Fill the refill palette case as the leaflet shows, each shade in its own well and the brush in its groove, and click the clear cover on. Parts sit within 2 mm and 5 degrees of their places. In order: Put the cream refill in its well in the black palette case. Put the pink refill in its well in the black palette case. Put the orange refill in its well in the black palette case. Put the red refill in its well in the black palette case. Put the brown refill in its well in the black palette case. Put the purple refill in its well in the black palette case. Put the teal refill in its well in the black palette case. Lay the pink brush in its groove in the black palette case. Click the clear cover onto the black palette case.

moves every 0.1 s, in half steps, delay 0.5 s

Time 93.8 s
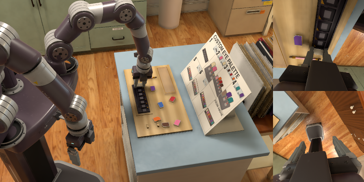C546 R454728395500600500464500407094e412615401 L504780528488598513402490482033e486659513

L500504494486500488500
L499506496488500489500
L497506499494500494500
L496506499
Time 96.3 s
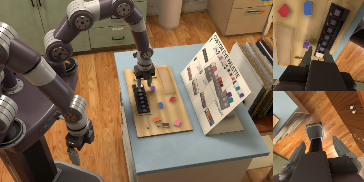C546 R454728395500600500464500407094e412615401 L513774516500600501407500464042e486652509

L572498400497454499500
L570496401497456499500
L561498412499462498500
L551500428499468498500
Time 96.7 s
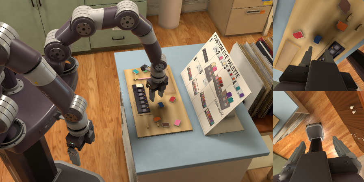C546 R454728395500600500464500407094e412615401 L528774496500600501423500437042e491657495

L535504449497478499500
L522508470497486499500
L510510486
L503508495
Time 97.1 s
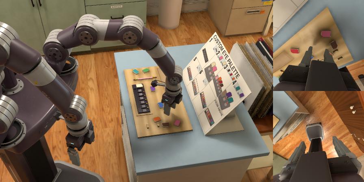C546 R454728395500600500464500407094e412615401 L542774476499600501446500416042e495666482

L498504501499500498500
hold
hold
hold
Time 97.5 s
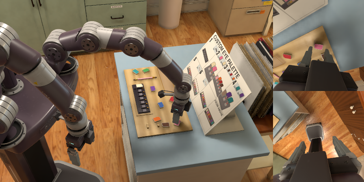C546 R454728395500600500464500407094e412615401 L548775468499600500456500410042e497672478

L498516501
L499534503500498500500
L499532503
L499518503
L498506501
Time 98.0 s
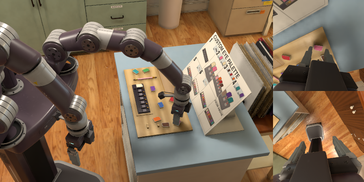C546 R454728395500600500464500407094e412615401 L548776468500600500456500410042e497673478

hold
hold
L498498501500500500460
L498498501500500500460
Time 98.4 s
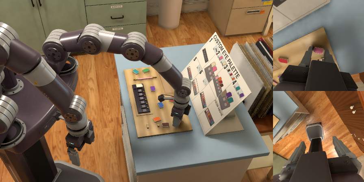C546 R454728395500600500464500407094e412615401 L548782469499600500457500410042e498678479

L498498501500500500463
hold
hold
hold
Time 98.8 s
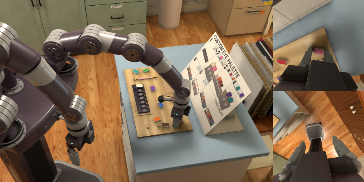C546 R454728395500600500464500407094e412615401 L548782469500600500457500410042e498678479

L497482499
L496468501
L488460510499504498500
L478464524500512500500
L462472545500524500500
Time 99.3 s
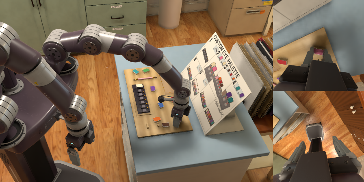C546 R454728395500600500464500407094e412615401 L548783469500600500457500410033e498678479

L446482567501534502500
L430490585504544505500
L420496594506550506500
Re500500500 L416498600507552508500e490462549
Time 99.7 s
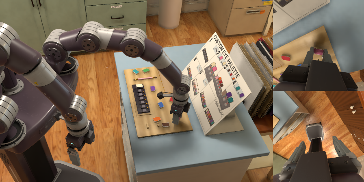C546 R454728395500600500464500407094e412615401 L546776471501600500454500411033e496670480

L414498602508552512500
L414498602509552514500
L414498600508552512500
L422498591508548512500
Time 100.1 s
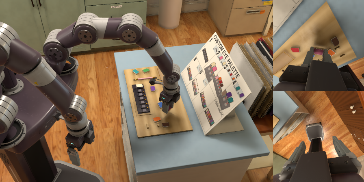C546 R454728395500600500464500407094e412615401 L533774487499600501430500429033e492660489

L431500580505540511500
L451508557505530509500
L469516535504518505500
L486518515503508503500
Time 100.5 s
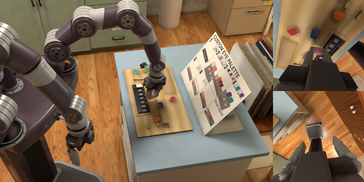C546 R454728395500600500464500407094e412615401 L515774508493599507408496460033e489654501

L495512506
L500504500
L497500499
hold
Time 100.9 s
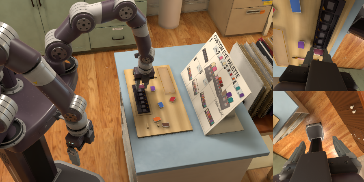C546 R454728395500600500464500407094e412615401 L505775520489599511402491480033e487653508

hold
hold
L499504498
L499508498
